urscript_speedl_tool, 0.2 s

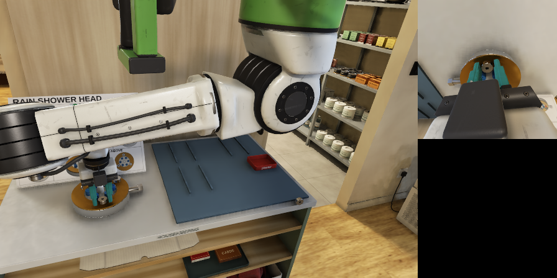R -278 556 631, 0 100 0, -89 0 -46, 31. Base. Camera 1463, 3 47 88, 100 -7 0

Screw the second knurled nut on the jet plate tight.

speedl(in_tool([0.004, 0.000, -0.023, 0.00, 0.00, -0.34]), a=5)
rq_move(150)
set_base([0.000, 0.000, 0.00])
